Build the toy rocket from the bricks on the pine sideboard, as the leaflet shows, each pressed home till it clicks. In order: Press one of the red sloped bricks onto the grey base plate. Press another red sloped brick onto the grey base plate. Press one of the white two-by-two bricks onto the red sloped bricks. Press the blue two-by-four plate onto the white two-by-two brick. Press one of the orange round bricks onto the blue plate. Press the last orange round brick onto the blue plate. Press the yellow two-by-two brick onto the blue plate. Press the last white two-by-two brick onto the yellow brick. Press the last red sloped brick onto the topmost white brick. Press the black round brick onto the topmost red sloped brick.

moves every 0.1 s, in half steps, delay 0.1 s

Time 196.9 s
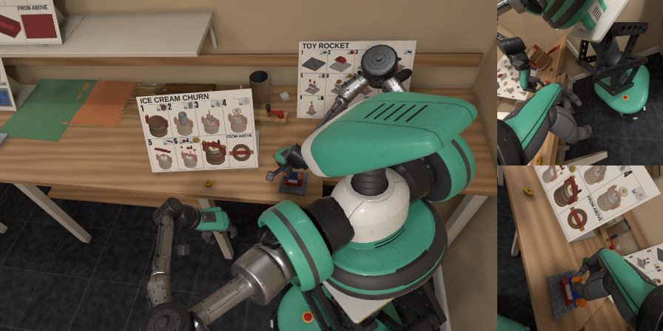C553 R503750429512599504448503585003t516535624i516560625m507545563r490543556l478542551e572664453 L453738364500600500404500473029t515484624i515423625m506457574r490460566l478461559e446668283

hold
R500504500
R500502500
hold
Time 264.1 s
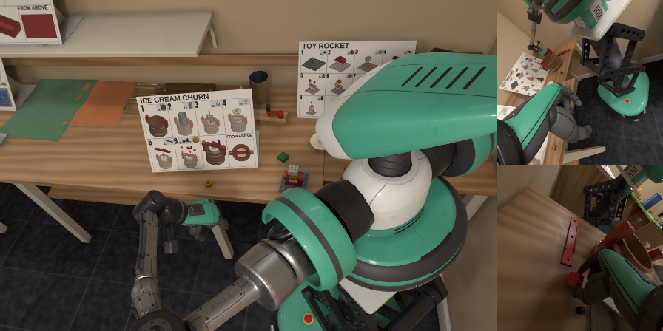C553 R638757490500600500458500409014t515526624i515566625m507544570r490540562l479540556e642675440 L452713356500600500407500464029t515484624i515423625m506457574r490460566l478461559e452646274

Rm500500497r500500497l500500498
hold
Rm500500497r500501497l500501498
R500494500
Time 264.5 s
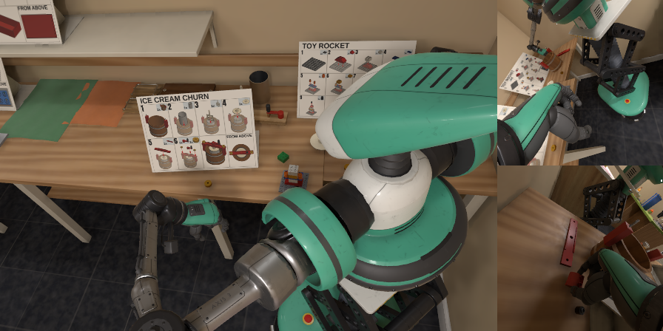C553 R638756490500600500458500409014t515526624i515566625m507544566r490540559l479540553e643674440 L452713356500600500407500464029t515484624i515423625m506457574r490460566l478461559e452646274

R498472499m500500497l500501498
R491446501
R471422502500504500500m500501498r499501499l500501499
R450408502500508500500
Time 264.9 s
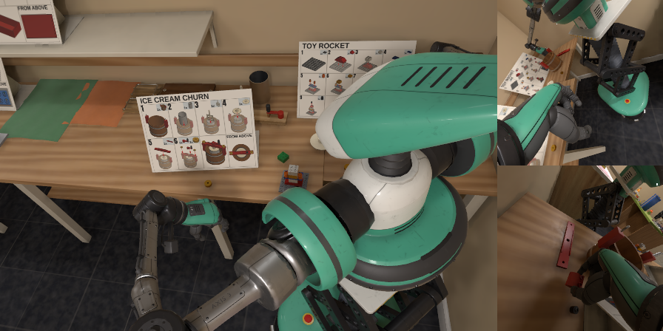C553 R637749490500600500458500409014t515526624i515566625m507544563r490541557l478541551e645671439 L452713356500600500407500464029t515484624i515423625m506457574r490460566l478461559e452646274

R428410502500512500500
R413422503500516500500r500502499
R402436505499518502500
R396446507499520502500
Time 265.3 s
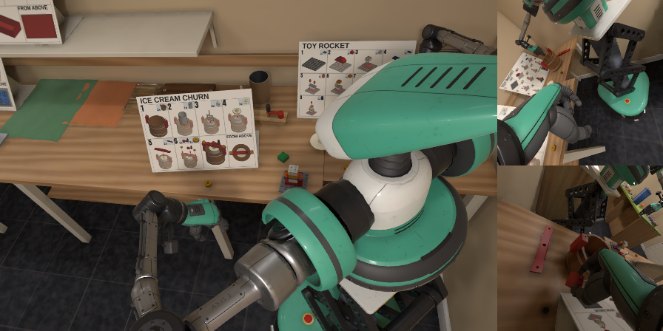C553 R622732491501600501450501413014t515526624i515566625m507545562r490542556l478542551e648663437 L452713356500600500407500464029t515484624i515423625m506457574r490460566l478461559e452646274

R393456504499522502500
R391462498499524502500
R391470492499524502500
R390474490499526502500
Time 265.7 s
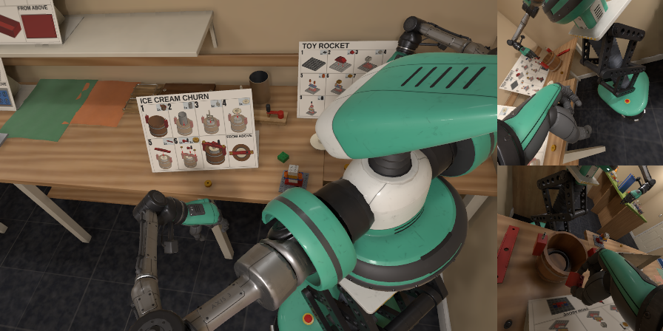C553 R600723491500600500437500422015t515526624i515566625m507545562r490543556l478542551e647664439 L452713356500600500407500464029t515484624i515423625m506457574r490460566l478461559e452646274

R391480481500530500500
R391486472500534500500
R392496462501536503500
R395504455501538503500
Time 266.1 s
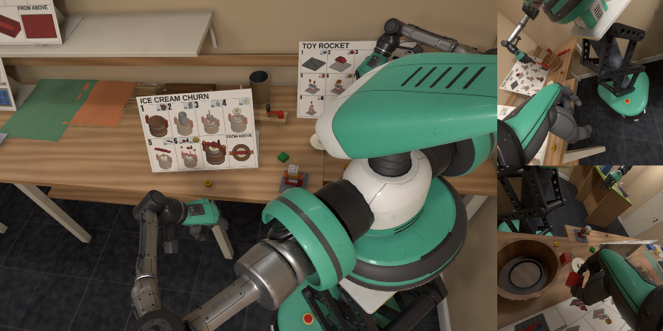C553 R577719487501600500422501437015t515526624i515566625m507545562r490543556l478542551e645666440 L452713356500600500407500464029t515484624i515423625m506457574r490460566l478461559e452646274

R401510446501538503500
R406514438499538502500e505490498
R408518432499538502500e503494499
R409518430501538503500
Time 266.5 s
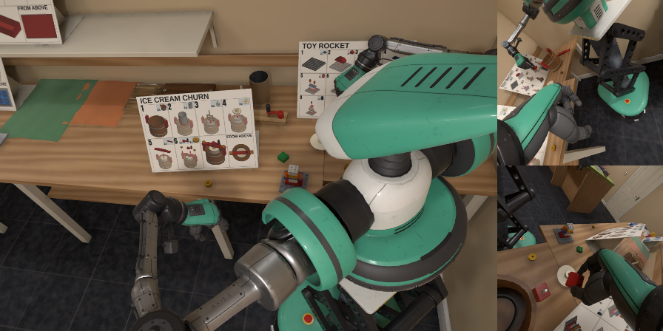C553 R557722476501600500408501460015t515526624i515566625m507545562r490543556l478542551e645666440 L452713356500600500407500464029t515484624i515423625m506457574r490460566l478461559e452646274

R411518427501536503500
R415518426501534503500
R418518423502534501500
R420520419502534501500
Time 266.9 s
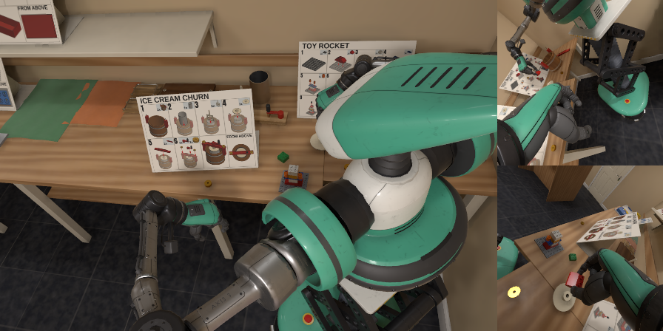C553 R539725461500600500401500484015t515526624i515566625m507545562r490543556l478542551e643669442 L452713356500600500407500464029t515484624i515423625m506457574r490460566l478461559e452646274

R421520416501534503500
R422522414499534502500
R424522415499534502500
R428524420502534501500
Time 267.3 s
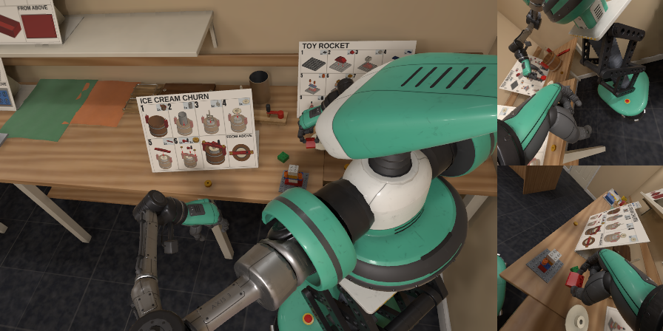C553 R523729444500600500400500508015t515526624i515566625m507545562r490543556l478542551e634679445 L452713356500600500407500464029t515484624i515423625m506457574r490460566l478461559e452646274

R439526431502530501500
R450528446502524501500
R469532469500514500500
R488532487500506500500
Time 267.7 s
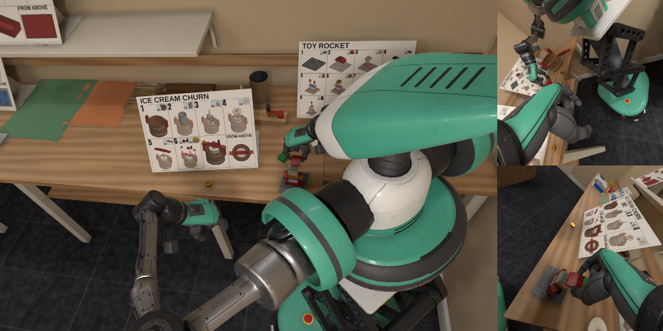C553 R511735431500600501404499526015t515526624i515566625m507545562r490543556l478542551e619693446 L452713356500600500407500464029t515484624i515423625m506457574r490460566l478461559e452646274

R499520497
hold
hold
R500500500
hold
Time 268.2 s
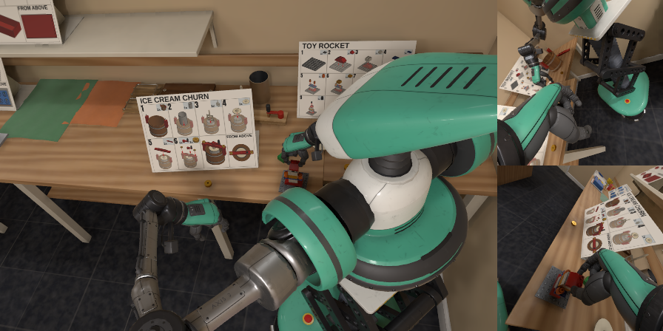C553 R510738430500600501404499528015t515526624i515566625m507545562r490543556l478542551e617696444 L452713356500600500407500464029t515484624i515423625m506457574r490460566l478461559e452645274

hold
R497500501
R493502502
R493502502498498499500
hold
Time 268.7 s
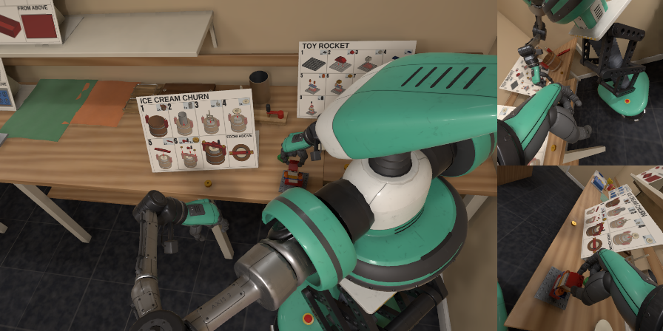C553 R510739431500600501404499528015t515526624i515566625m507545562r490543556l478542551e616696444 L452713356500600500407500464029t515484624i515423625m506457574r490460566l478461559e452646274

R500502500
R503506499
R503506497e503496503
hold
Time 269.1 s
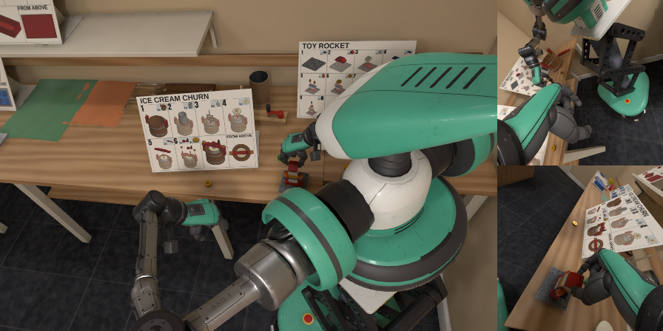C553 R510739430500600500404500527014t515526624i515566625m507545562r490543556l478542551e616697444 L452713356500600500407500464029t515484624i515423625m506457574r490460566l478461559e452646274

R502500501
R502500505
R500500506
R496500505
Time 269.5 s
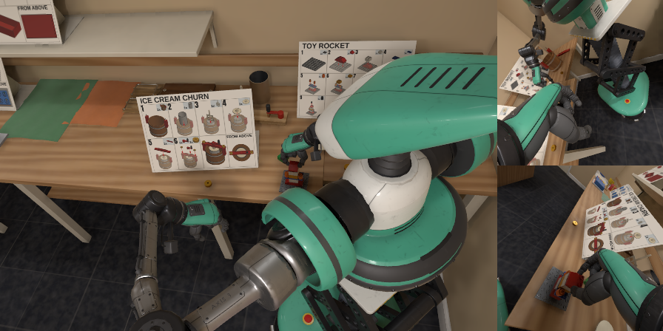C553 R510739431500600500404500527015t515526624i515566625m507545562r490543556l478542551e616696445 L452713356500600500407500464029t515484624i515423625m506457574r490460566l478461559e452646274

R492500499
R494500493
R500502494
R507502494
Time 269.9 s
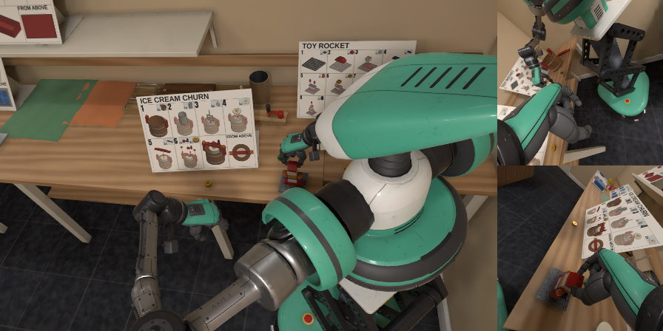C553 R509739430500600500404500527015t515526624i515566625m507545562r490543556l478542551e615696445 L452713356500600500407500464029t515484624i515423625m506457574r490460566l478461559e452646274

R508502501
R505502504
R500504504
R497506501
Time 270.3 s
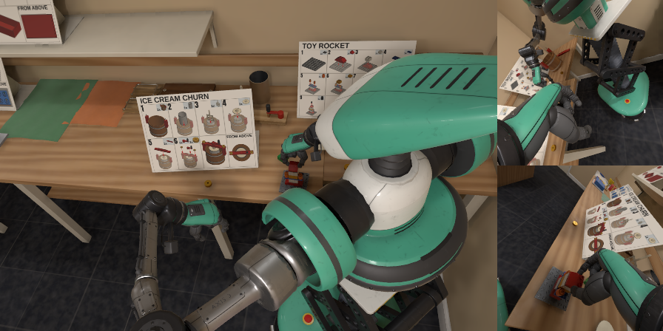C553 R510739430500600500404500527014t515526624i515566625m507545562r490543556l478542551e616696445 L452713356500600500407500464029t515484624i515423625m506457574r490460566l478461559e452646274

R497512501
R499518502
R499522502
R499520502
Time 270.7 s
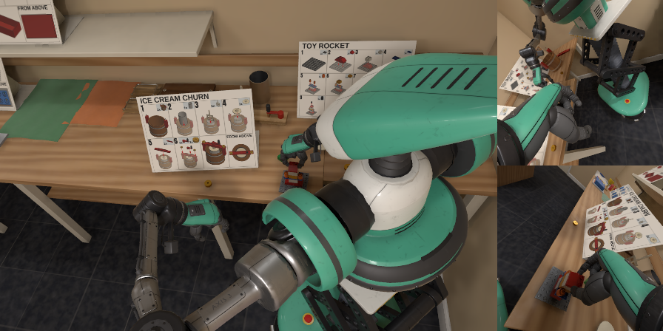C553 R509740430499600500404499527015t515526624i515565625m507545562r490543556l478542551e616696445 L452713356500600500407500464029t515484624i515423625m506457574r490460566l478461559e452646274

R499520502
hold
R501512503
R502504501
hold
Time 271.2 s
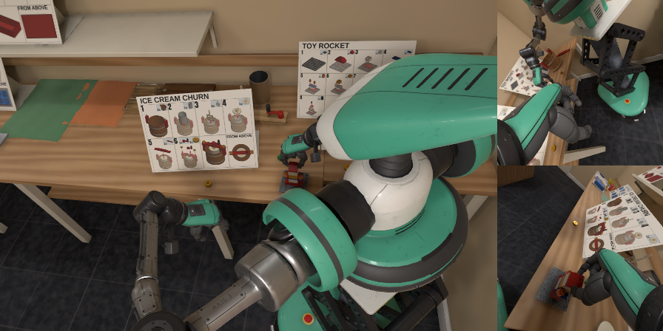C553 R509740430500600500404500527015t515526624i515565625m507545562r490543556l478542551e616696445 L452713356500600500407500464029t515484624i515423625m506457574r490460566l478461559e452646274

hold
hold
R499504502t503530489i505472488
R499502502t501510498i502490498
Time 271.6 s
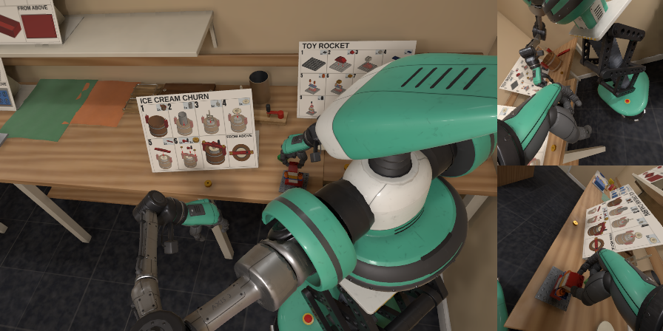C553 R509740430500600500404500527015t515526624i515565625m507545562r490543556l478542551e616696445 L452713356500600500407500464029t515484624i515423625m506457574r490460566l478461559e452646274

Rt500499500i499500500
R500500500t499499500i498501500
Rt499499500i499501500
R500498500t500498500i500502500
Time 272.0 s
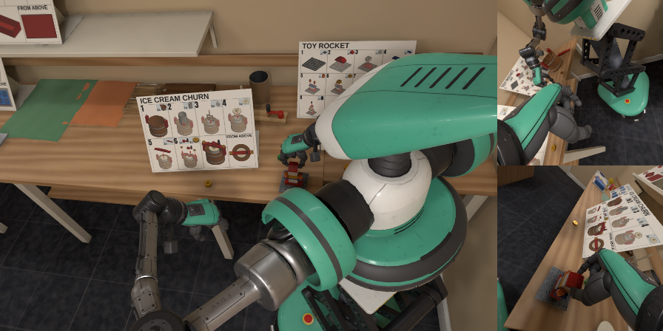C553 R509740430500600500404500527018t515523624i515568626m507545562r490543556l478542551e616696445 L452713356500600500407500464029t515484624i515423625m506457574r490460566l478461559e452646274

R500482500t500495500i500505500m500499502r500499501l500499501
R500464500t500491499i500511499m500499506r500499502l500500503
R500450500t500494500i500508500m499500507r500498506l500499503
R499448497i500504500m499500506r500499504l501498506
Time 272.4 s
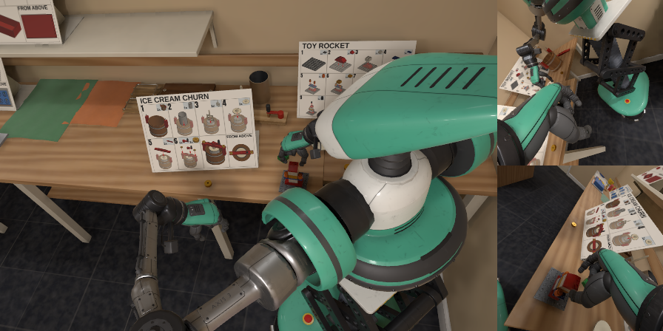C553 R509736431500600500404500527028t515517624i515576625m507544566r490542557l478542553e616696445 L452713356500600500407500464029t515484624i515423625m506457574r490460566l478461559e452646274

R499456497t500501500m500500506r500497504l501499503
R500466500t500501500r500498503l500500503
R500482500500500500500r500499503l500500502
Rm500500501
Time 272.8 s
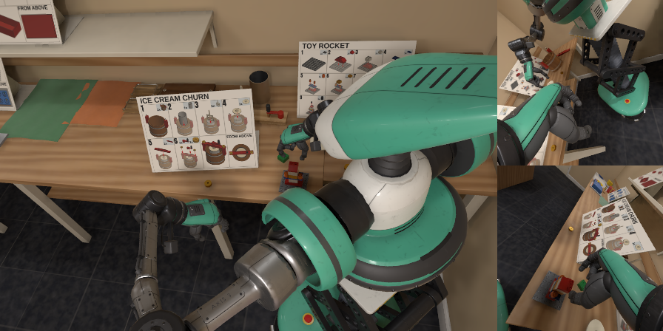C553 R509727430500600500404500527030t515516624i515577625m507544573r490539563l478540557e614693447 L452713356500600500407500464029t515484624i515423625m506457574r490460566l478461559e452646274

Rr500500502
Rr500501501
Rr500501501l501499501
Rr500501501e499522487
Re497548469
Re494566455
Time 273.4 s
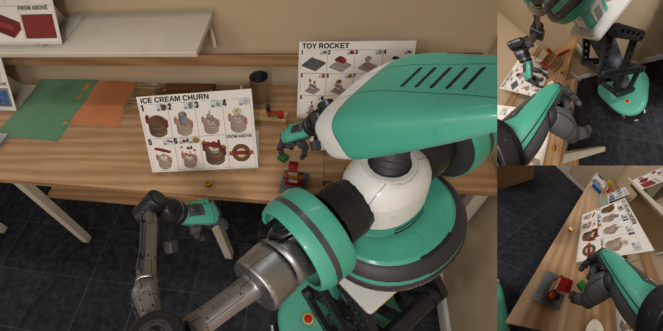C553 R509727430500600500404500527030t515516624i515577625m506544574r490540565l479539559e614694447 L452713356500600500407500464029t515484624i515423625m506457574r490460566l478461559e452646274

Re490568449
Re486568443
Re480566436
Re476564430
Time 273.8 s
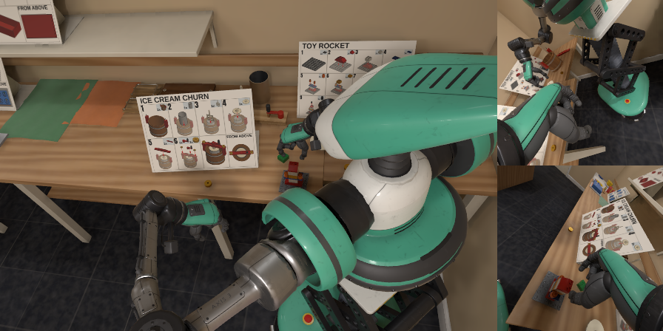C553 R509727430500600500404500527030t515516624i515577625m506544574r490540566l479539559e612708437 L452713356500600500407500464029t515484624i515423625m506457574r490460566l478461559e452646274

Re471560425
Re468554423
Re476534446
hold
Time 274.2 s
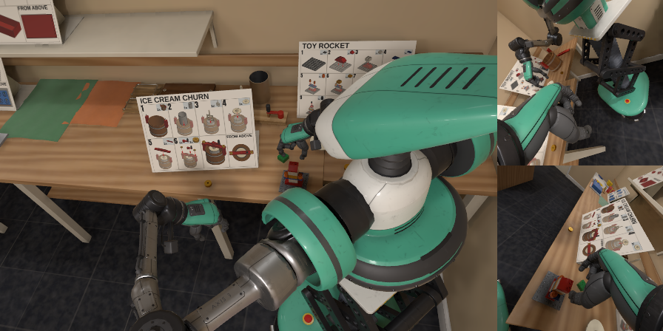C553 R509727430499600500404500527030t515516624i515577625m506544574r490540566l479539559e607720422 L452713356500600500407500464029t515484624i515423625m506457574r490460566l478461559e452646274

hold
R503496503
R511478521503498503500t500505500i500495500
R521456545504496506500
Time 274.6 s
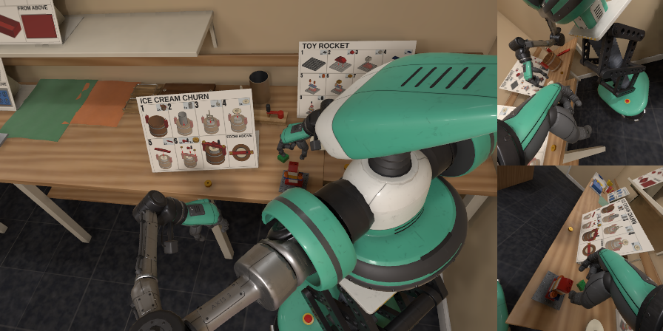C553 R509727431500600500404500527030t515516624i515577625m506544574r490540566l479539559e605722419 L452713356500600500407500464029t515484624i515423625m506457574r490460566l478461559e452646274

R532438566506496507500t500505500i500495500
R542432579504496506500t500504500i500495500
R548434585504500506500t500504500
R556442588505504504500t500507499i501492499r500500499
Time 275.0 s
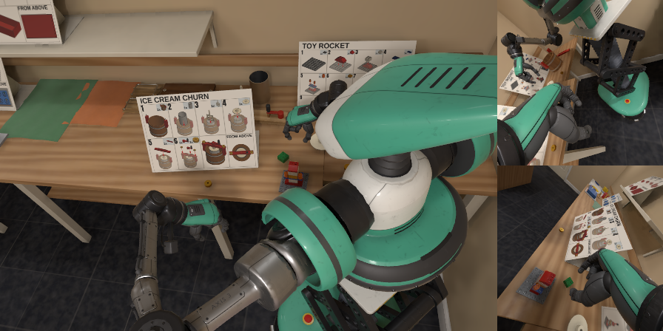C553 R515716442495600504403495524021t515522624i515571625m507544574r490540566l479539559e609718425 L452713356500600500407500464029t515484624i515423625m506457574r490460566l478461559e452646274

R565452587503508503500t500501500i500499500r500500501e530482518
R572464584501514503500e534486507
R582486581499522502500e543492493
R590502578497528501500e551496479
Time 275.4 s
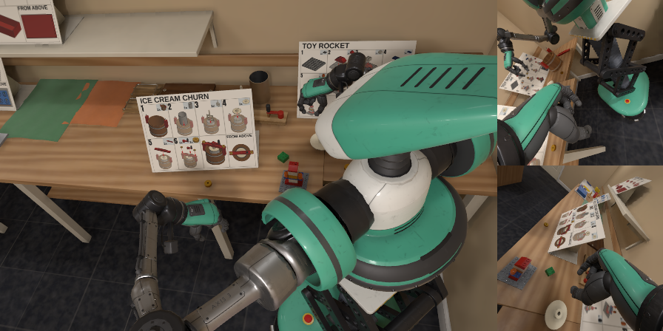C553 R528706460493600506405491529016t515525624i515568625m507544574r490540566l479539560e615714429 L452713356500600500407500464029t515484624i515423625m506457574r490460566l478461559e452646274

R597516570497532503500i500501500e553506458
R603520561497534507500r500500499e550512442
R606518554501532515500e543520427
R608510548505530521500e531526420
